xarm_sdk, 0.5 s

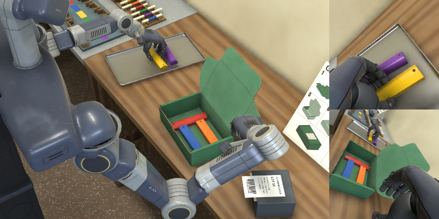R 492 -247 183, 10 24 -97, 36 90 26, 39, tips 15 20 124, 21 74 125, 4 74 126, -13 75 122, -27 77 110. L 608 398 19, 3 0 -100, -99 11 -3, 25, tips 15 -28 124, 21 -68 125, 4 -68 125, -12 -68 121, -27 -66 109. Base. Camera -173 -942 1259, 37 61 -70, 84 -54 -3
right.set_servo_cartesian([492.3, -247.4, 183.3, 165.2, 0.2, 158.3])
right.set_gripper_position(350)
right.move_thumb(14.9, 19.6, 123.9)
right.move_index(21.4, 73.9, 125.1)
right.move_middle(3.6, 74.4, 125.6)
right.move_ring(-12.8, 74.8, 121.5)
right.move_little(-27.3, 76.8, 109.5)
left.set_servo_cartesian([608.5, 398.3, 18.9, -178.1, 0.0, -96.3])
left.set_gripper_position(220)
left.move_thumb(15.4, -28.2, 123.6)
left.move_index(21.0, -67.8, 125.2)
left.move_middle(4.3, -68.3, 125.0)
left.move_ring(-12.3, -68.4, 121.3)
left.move_little(-27.0, -65.7, 109.0)
base.move(0.0, 0.0, 0.0)

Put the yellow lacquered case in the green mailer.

right.set_servo_cartesian([492.1, -247.6, 183.5, 165.2, 0.2, 158.3])
right.set_gripper_position(349)
right.move_thumb(15.0, 19.4, 124.0)
right.move_index(21.4, 73.5, 125.5)
right.move_middle(3.6, 74.5, 125.6)
left.set_servo_cartesian([608.1, 397.8, 38.1, -177.9, 0.1, -96.3])
left.set_gripper_position(89)
left.move_thumb(16.5, -48.1, 117.5)
left.move_index(20.2, -56.2, 121.9)
left.move_middle(4.4, -63.0, 123.5)
left.move_ring(-12.5, -66.4, 121.0)
left.move_little(-27.0, -66.0, 109.0)
base.move(0.2, 0.1, 0.0)
